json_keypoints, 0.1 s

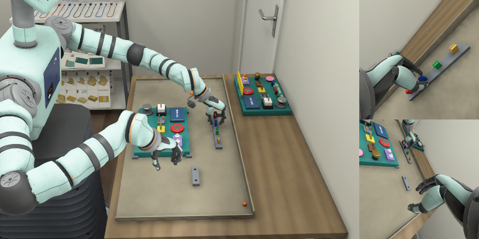R 483 -288 948, 0 0 -100, 85 52 0, 39, tips 12 14 105, 18 65 106, 4 65 105. L 664 51 839, 0 0 -100, -100 1 0, 12, tips 13 -22 105, 13 -57 106, 5 -36 62. Base. Camera 513 -1069 1670, 1 81 -59, 100 -2 -1
{"right": {"points": [482.9, -288.0, 1067.9, 458.3, -303.4, 947.9, 508.3, -272.8, 948.0], "thumb": [12.3, 13.8, 104.5], "index": [18.1, 65.2, 105.6], "middle": [3.6, 64.9, 105.2]}, "left": {"points": [664.1, 50.7, 958.7, 648.1, 50.9, 838.7, 680.0, 50.7, 838.7], "thumb": [12.5, -21.9, 104.5], "index": [13.3, -56.6, 105.7], "middle": [5.2, -36.3, 62.3]}, "base": [0.0, 0.0, 0.000]}

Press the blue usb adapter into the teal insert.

{"right": {"points": [482.8, -287.8, 1067.7, 458.2, -303.3, 947.7, 508.2, -272.7, 947.8], "thumb": [12.3, 13.9, 104.5], "index": [18.0, 64.9, 105.6], "middle": [3.6, 64.2, 105.2]}, "left": {"points": [663.9, 51.1, 958.4, 648.7, 51.3, 838.4, 678.9, 51.1, 838.4], "thumb": [12.4, -24.9, 104.5], "index": [13.2, -53.8, 105.8], "middle": [5.1, -36.3, 61.7]}, "base": [-0.1, 0.2, 0.000]}
